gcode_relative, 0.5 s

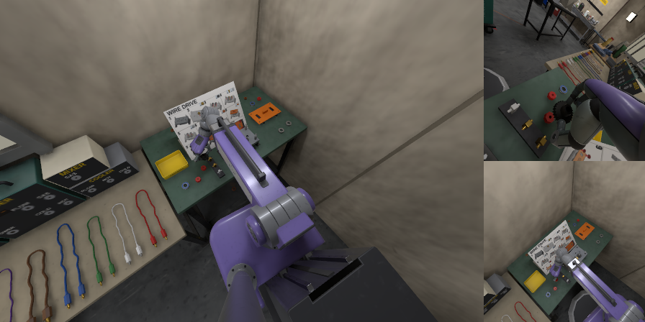R 496 113 110, 0 -1 -100, -41 91 -1, 13, tips 17 23 105, 17 71 105, 7 33 70, -8 29 64, -17 31 56. Base. Camera 14 146 826, 45 -24 -86, -46 -89 0

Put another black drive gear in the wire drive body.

G91 G1 X1.1 Y-2.8 Z-0.2 A0.2 B0.0 C0.0 S0.6
M100 (base) 19.7 -107.6 0.1
